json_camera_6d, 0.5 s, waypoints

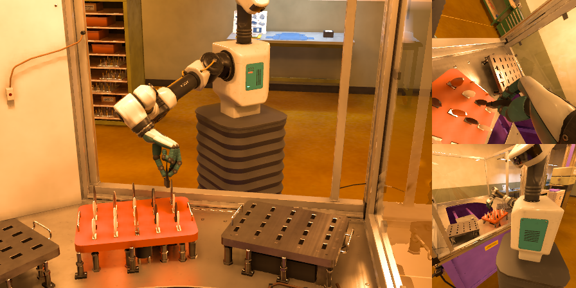R -149 86 1575, 4 100 6, 99 -5 13, 2, tips 15 38 124, 24 54 126, 6 56 125, -10 42 56, -22 42 51. Base. Camera 879, 0 -94 -35
{"arm": {"position": [-0.149, 0.086, 1.575], "rotation": [-0.137, -0.053, 0.989, 0.990, -0.051, 0.135], "gripper": 0.002, "thumb": [0.015, 0.038, 0.124], "index": [0.024, 0.054, 0.126], "middle": [0.006, 0.056, 0.125], "ring": [-0.010, 0.042, 0.056], "little": [-0.022, 0.042, 0.051]}, "base": [0.000, 0.000, 0.000]}

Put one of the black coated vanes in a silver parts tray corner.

{"arm": {"position": [0.041, 0.064, 1.632], "rotation": [0.358, -0.026, 0.933, 0.930, 0.102, -0.354], "gripper": 0.000, "thumb": [0.017, 0.053, 0.119], "index": [0.022, 0.045, 0.123], "middle": [0.006, 0.050, 0.123], "ring": [-0.011, 0.043, 0.056], "little": [-0.022, 0.042, 0.052]}, "base": [0.000, 0.000, 0.000]}
